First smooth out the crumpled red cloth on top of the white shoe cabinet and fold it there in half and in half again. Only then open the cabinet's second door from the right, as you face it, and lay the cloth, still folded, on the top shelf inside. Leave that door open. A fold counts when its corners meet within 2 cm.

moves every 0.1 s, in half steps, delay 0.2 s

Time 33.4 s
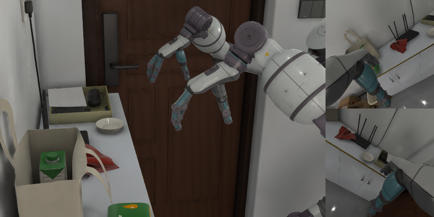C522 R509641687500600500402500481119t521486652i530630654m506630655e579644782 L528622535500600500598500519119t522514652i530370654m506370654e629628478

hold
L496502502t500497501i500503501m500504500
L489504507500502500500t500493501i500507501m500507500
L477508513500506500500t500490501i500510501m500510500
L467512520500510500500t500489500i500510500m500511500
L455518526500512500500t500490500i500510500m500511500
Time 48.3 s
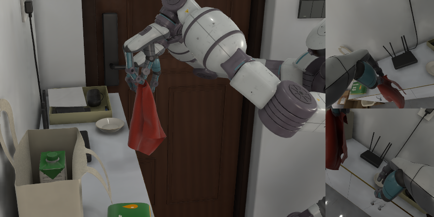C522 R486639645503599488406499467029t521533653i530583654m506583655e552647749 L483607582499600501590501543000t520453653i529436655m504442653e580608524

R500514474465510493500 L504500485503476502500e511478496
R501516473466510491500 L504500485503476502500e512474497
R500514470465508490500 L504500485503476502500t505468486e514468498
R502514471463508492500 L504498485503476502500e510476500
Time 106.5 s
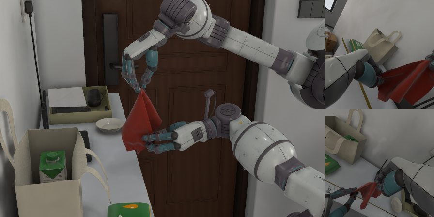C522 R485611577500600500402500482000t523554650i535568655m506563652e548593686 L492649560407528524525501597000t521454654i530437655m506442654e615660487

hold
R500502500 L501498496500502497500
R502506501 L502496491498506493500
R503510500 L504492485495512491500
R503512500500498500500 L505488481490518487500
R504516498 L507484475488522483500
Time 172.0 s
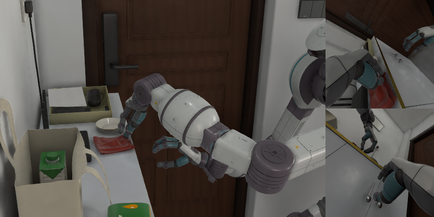C522 R499717662404527499473404500048t521524653i530592654m506593654e641747743 L469672621462593498520507402009t521456652i530427654m506425654e574652527

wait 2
L500502500
L500504500
L500506500
L500506500
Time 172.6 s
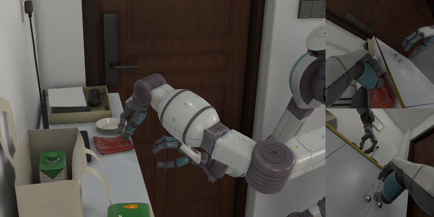C522 R499717662404527499473404500048t521524653i530592654m506593654e641747743 L469672621462593498520507402014t521459653i530424655m506425655e574653527

L500504500
L500504500
L500504500
L500506500
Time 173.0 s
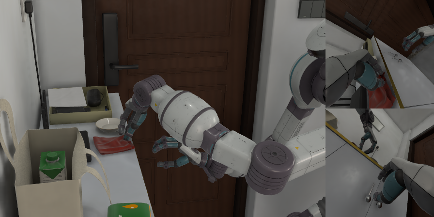C522 R499717662404527499473404500048t521524653i530592654m506593654e641747743 L469673621462593498520507402014t521459653i530424655m506425655e574653527

hold
L500504500
L500504500
L499506502t500502500i500498500m500498500
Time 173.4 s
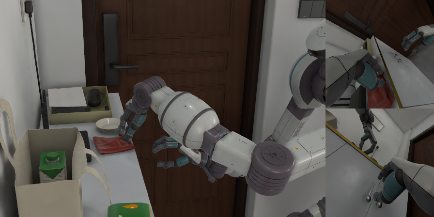C522 R499717662404527499473404500048t521524653i530592654m506593654e641747743 L469674621462593498520507402014t521459653i530424655m506425655e574654527

L498506503500496500500t501504500i500497500m500496500
L498504506501492498500t501503500i500498500m500498500
L497504508501490498500t501506500i500496500m500496500
L495506506500492500500t502507501i500496500m500496500
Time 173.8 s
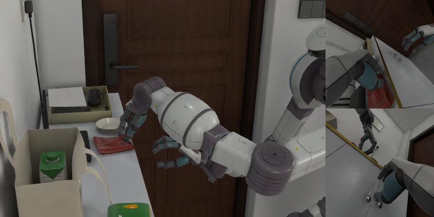C522 R499717662404527499473404500048t521524653i530592654m506593654e641747743 L469674621462592498522507403017t521461653i530423655m506423655e574654527

Lt502507501
hold
hold
Lt503504500
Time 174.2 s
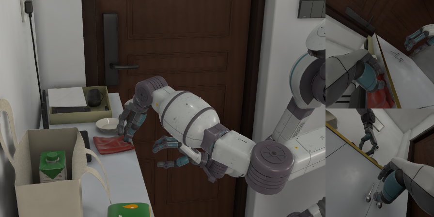C522 R499717662404527499473404500048t521524653i530592654m506593654e641747743 L469674622463593496527506404027t520465653i530419655m506418655e574653528

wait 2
L500494500t503503501
L500488500t502503501i500501500m500501500
L502484494500496500500t500497500i500504499m500502499
L506484489498494499500t499491498i500506498m500503499
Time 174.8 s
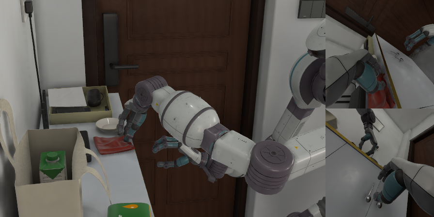C522 R499717662404527499473404500048t521524653i530592654m506593654e641747743 L469674622463593496527506404029t522468653i530418655m506418655e574653528

L509490485497494500500t500490498i500506498m500503499
L508502486497494500500t499500501i500496501m500498501
L505510491498494499500
L501512496
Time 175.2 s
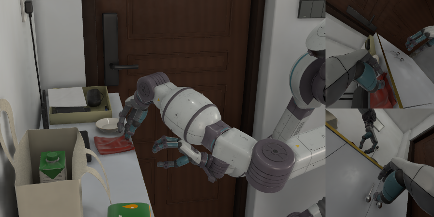C522 R499717662404527499473404500048t521524653i530592654m506593654e641747743 L470671620463593494530505405019t522462652i530424653m506421654e574651526

Lt500502500m500499500
L500502500
hold
hold
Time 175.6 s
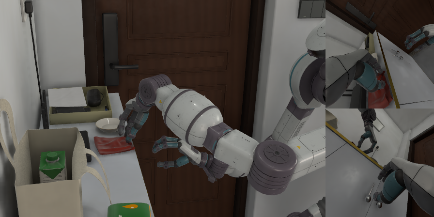C522 R499717662404527499473404500048t521524653i530592654m506593654e641747743 L470673618463593492532505406027t521466654i530418655m506418655e575652525

L500502500
L503504500496502499500
L504506498494502498500
L503506500
L501506498
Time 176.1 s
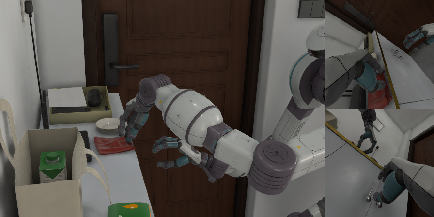C522 R499717662404527499473404500048t521524653i530592654m506593654e641747743 L471673618464593490532503405028t521466653i530418655m506418655e575652525

L501506498
L501508498
L500508500
hold
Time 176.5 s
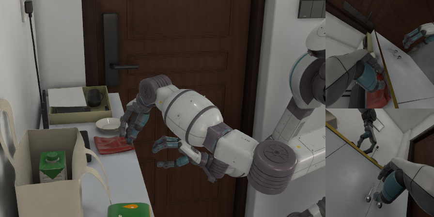C522 R499717662404527499473404500048t521524653i530592654m506593654e641747743 L471674618464593490532502405028t521466653i530418655m506418655e575652525

L498508499i501501500
L498508499t500501500i501499500m500499500
L497508500498496499500t500502500i501498500m500498500
L496508505498494499500
L495508506497492500500t500504500i500494500m500496500
L494508505497492500500
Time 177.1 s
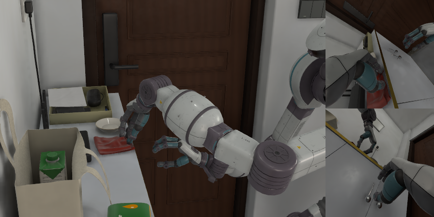C522 R499717662404527499473404500048t521524653i530592654m506593654e641747743 L471674618464593490533502406029t521467653i530418654m506417655e575652525

L495508504500494500500i500491501
Li500492501
hold
Li501493501
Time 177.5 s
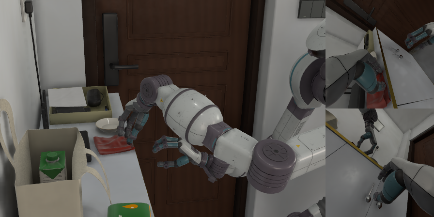C522 R499717662404527499473404500048t521524653i530592654m506593654e641747743 L471674619465593488538502407035t521470653i530416654m506413655e575652526

hold
Lt501501500i501494502
hold
Lt501504500i501492502m500497500
L498508499t500503500i501491501
L500508497498502499500
L501510496t500503500i500489500m500496500
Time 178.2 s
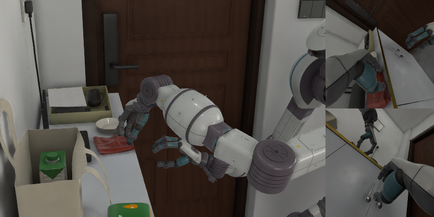C522 R499717662404527499473404500048t521524653i530592654m506593654e641747743 L471674619464593488538503407038t522471653i530413655m506413655e575652526

L501508496498502499500t500502500i500492500m500498500
L499508494497502500500t500505500i500489500m500496500
L499508494497502500500t500502500i501493501m500499500
L499508494498502499500t500505500i501491500m500495500
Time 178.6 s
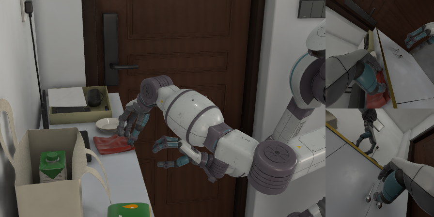C522 R499717662404527499473404500048t521524653i530592654m506593654e641747743 L471674618465593488537502407048t522475653i530406655m505408655e575652525

L499508494498502499500t500503500i501495500m500498500
L499508494t500506500i501492500m500495500
L501508496497504498500t500503500i501496500m500498500
L501508496t500505500i501494500m500495500
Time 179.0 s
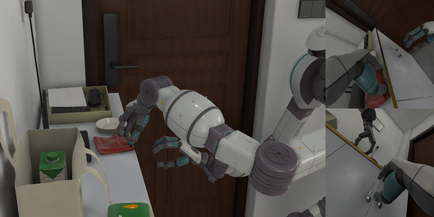C522 R499717662404527499473404500048t521524653i530592654m506593654e641747743 L471674616464593489535502407057t521479653i530399655m505404655e576652524

L501508496t500503500i501497500m500498500
L502508494497502500500t500505500i501494500m500495500
L501508493t500503500i501497500m500498499
L501508493t500505500i501495500m500495500
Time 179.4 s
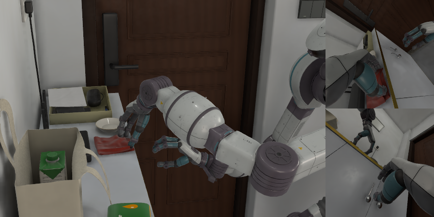C522 R499717662404527499473404500048t521524653i530592654m506593654e641747743 L471674615465593489534502406066t521484653i530395654m505400655e576652524

L499508494497502498500t500507500i501493500m500493500
Lt500507500i501493500m500493500
hold
Li501496500
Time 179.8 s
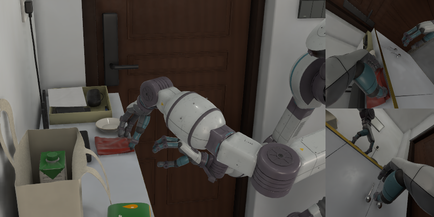C522 R499717662404527499473404500048t521524653i530592654m506593654e641747743 L472674614464593489533502406074t521488653i530391654m505396654e577653523

Li501498500
Li501499500
hold
L499500502500500500500i501500500
L499494502
L499488502497500500500t501497500i500502500m501502500
L500482503498496499500t500493500i499507500m501506500
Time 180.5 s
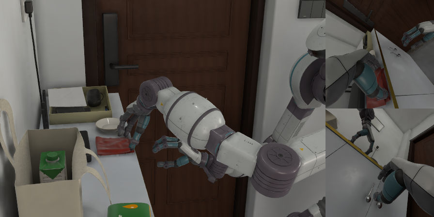C522 R499717662404527499473404500048t521524653i530592654m506593654e641747743 L472674614464593489533502405085t521494653i530387654m505390654e577653523

L499484504502490497500t500490500i499510500m500509500
L496490505502484497500t500489500i500511500m500511500
L494496505502482497500t500489500i500511500m500511500
L494496508505482496500t500492500i500511500m500505500
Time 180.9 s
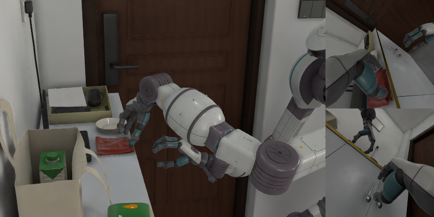C522 R499717662404527499473404500048t521524653i530592654m506593654e641747743 L472671614466593488536502407073t521488653i530393654m506396654e576651523

L495496509505482496500t500498500i500505500m500505500
L497496508505482496500t500498500i500504500m500503500
L495496506502482497500t501500500m500501500
L495496506502482497500t501486498i500510499m500504499
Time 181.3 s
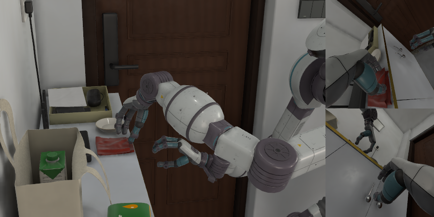C522 R499717662404527499473404500048t521524653i530592654m506593654e641747743 L470671616470595487548503413051t521478653i530406654m506405654e575650525

L495496506505482496500t500499500i500501500m500501500
L496498505505482496500
L496498505504482498500e496490505
L495502506504484498500
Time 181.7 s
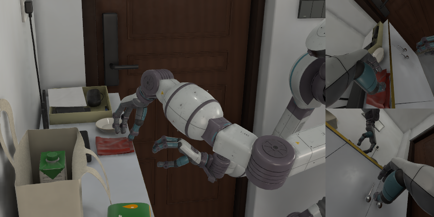C522 R499717662404527499473404500048t521524653i530592654m506593654e641747743 L470670617475596486560504420039t522470652i530412654m506409654e574649527

L498508506502488497500
L499514502
L500514500
hold
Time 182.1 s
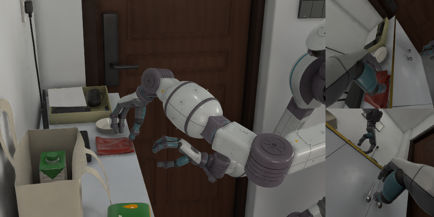C522 R499717662404527499473404500048t521524653i530592654m506593654e641747743 L469670618479597486569505428047t521476653i530408654m506409654e573648528

hold
L500500500
hold
hold
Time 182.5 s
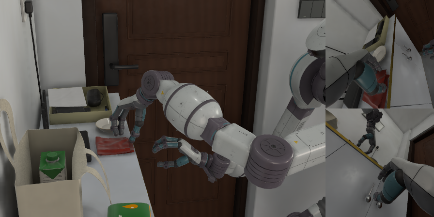C522 R499717662404527499473404500048t521524653i530592654m506593654e641747743 L469672618479597486570505428047t521476653i530408654m506409654e573649528

L500502500
L499504502
L499506502
L500506500
L500504500
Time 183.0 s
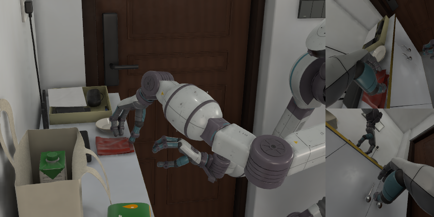C522 R499717662404527499473404500048t521524653i530592654m506593654e641747743 L469673618479597486570505428047t521476653i530408654m506409654e573649528

L500504500
L500504500
L500504500
L500504500
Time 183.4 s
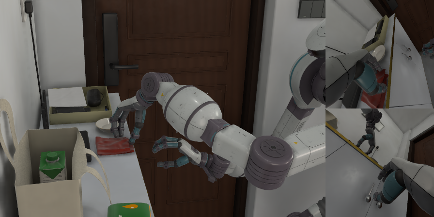C522 R499717662404527499473404500048t521524653i530592654m506593654e641747743 L469674618479597486570505428047t521476653i530408654m506409654e573650528

L500504500t500498500i500502500m500502500
L499504502t500497500m500501500
L498504503t501489498i500507499m500503499
L495504504t502478495i500513497m500507498
L495502504t503477495i500514497m500508498
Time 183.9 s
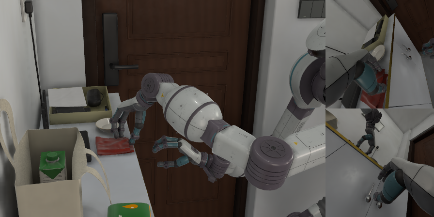C522 R499717662404527499473404500048t521524653i530592654m506593654e641747743 L469674618479597486570505428046t521476653i530409654m506410654e573650528

L495502504t503473492i500517495m500511497
L495502504t501485496i500511498m500508499
L498504503t500497500i500504500
L498504503t499505503i500500502m500501502
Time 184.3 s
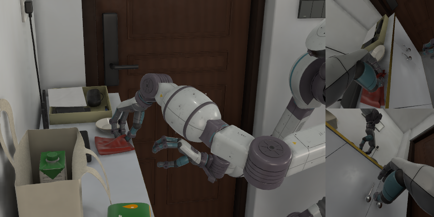C522 R499717662404527499473404500048t521524653i530592654m506593654e641747743 L468675619479597486570505428008t524450648i530426651m506418652e573650529

L497506500t499506503
Lm500501501
hold
Lt500502501
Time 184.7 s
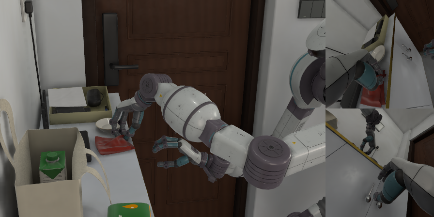C522 R499717662404527499473404500048t521524653i530592654m506593654e641747743 L467675620479597486570505428005t523451650i530429652m506423653e572650530

Lt499503502i500496502m500501501
Lt499504502m500500501
L498502499500500500500t499505502i500495502
L498502499m500501500
L498500499i500498501
L500494500t500503501
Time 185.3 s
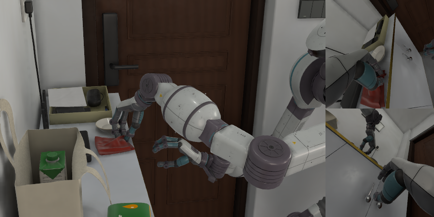C522 R499717662404527499473404500048t521524653i530592654m506593654e641747743 L467675620479597486570505428009t522455652i530427653m506424654e572650530

L500486500i500499501m500500501
L500480500t500505501i500496501m500496501
L500478500t500509500i500491500m500491500
L500484500t500511500i500490500m500490500
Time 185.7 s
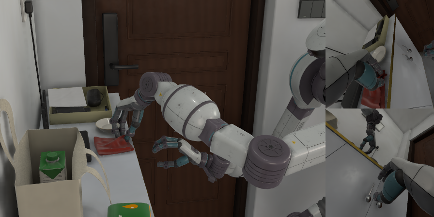C522 R499717662404527499473404500048t521524653i530592654m506593654e641747743 L467673620479597486570505428013t521458653i530425654m506425654e572650530

L500490500
hold
hold
hold
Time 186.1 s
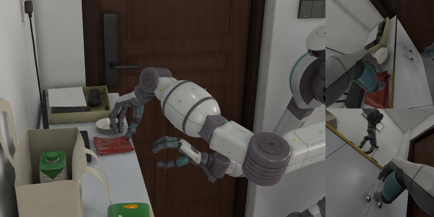C522 R499717662404527499473404500048t521524653i530592654m506593654e641747743 L467670620479597486570505428033t521469653i530415654m506415655e572648530

hold
L501500498t500502500i500498500m500498500
L501500498498500499500t500505500i500495500m500495500
L500502497498502499500i500495500m500495500
L500504497500502497500
L499504494500502497500
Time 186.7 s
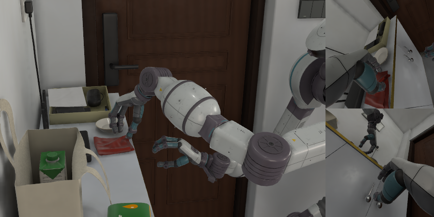C522 R499717662404527499473404500048t521524653i530592654m506593654e641747743 L467670619479597486570505428037t521471653i530413655m506413655e572648530

L499504494498502499500
L501506496498502499500
L500510497
L498512499
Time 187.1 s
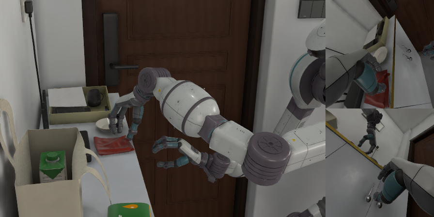C522 R499717662404527499473404500048t521524653i530592654m506593654e641747743 L467670619480597486569503427045t521475653i530409655m506409655e572648530

L500510500
L500506500
hold
hold
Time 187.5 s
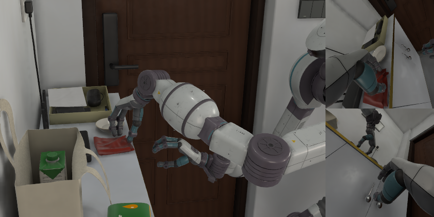C522 R499717662404527499473404500048t521524653i530592654m506593654e641747743 L467673618481597485568502427045t521475653i530409655m506409655e572649530

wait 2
L499502502503500502500
L499504502
L500506500502500501500
L500504500
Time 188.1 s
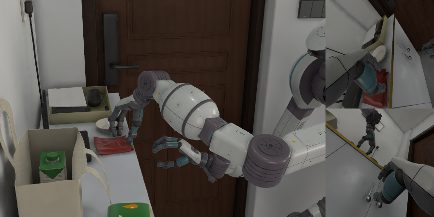C522 R499717662404527499473404500048t521524653i530592654m506593654e641747743 L467673618480597486568504427045t521475653i530409655m506409655e572650530

L500504500
L500504500
L500506500
Lt500498500m500501500
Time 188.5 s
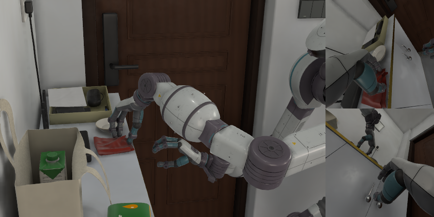C522 R499717662404527499473404500048t521524653i530592654m506593654e641747743 L467674618479597487568505427045t521475653i530409655m506409655e572651529

L498506503t501494499i500503499m500502499
L494506505t502485498i500509499m500505499
L494506505t503474494i500516497m500508498
L495504506t504469491i500519495m500510497
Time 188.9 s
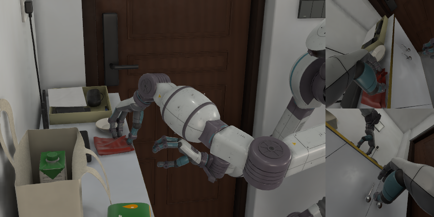C522 R499717662404527499473404500048t521524653i530592654m506593654e641747743 L467674618479597487568504427045t521474653i530409655m506409655e572651530

L495504506t503475492i500517495m500511497
L495502506t501488496i500510497
L495502506t500497500i500505500m500503501
L496504505t499502502i500502501
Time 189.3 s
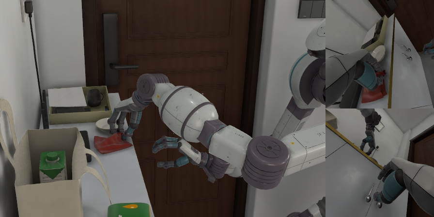C522 R499717662404527499473404500048t521524653i530592654m506593654e641747743 L466675620479597487568504427005t524448647i530426651m506419652e572651531

Lt499506503i500500501m500499502
Lm500500501
L498506499i500499501m500501501
L498506499500500500500t500503501i500498501
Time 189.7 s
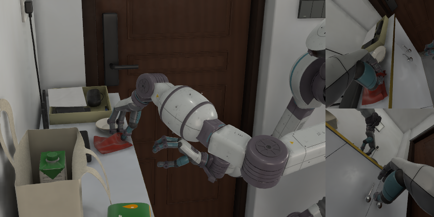C522 R499717662404527499473404500048t521524653i530592654m506593654e641747743 L465675621479597487568505427004t523449649i530427652m506423652e571651532

Lt500504502i500497502
hold
L498502499t500504502i500496502m500499501
L498502499
L500498500t500503501m500500501
L500492500500502500500m500501500
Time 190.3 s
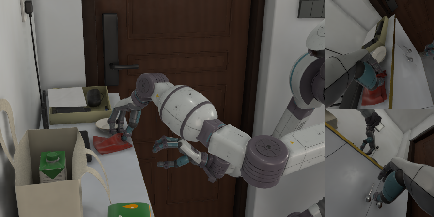C522 R499717662404527499473404500048t521524653i530592654m506593654e641747743 L465675621479597487568505427010t522455652i530426654m506423654e571651532

L500486500499506502500t500503501m500500499
L500480500499512502500t500507501i500495501m500496500
L501478498496516502500t500511500i500491500m500491500
L501478498496518502500t500511500i500491500m500491500
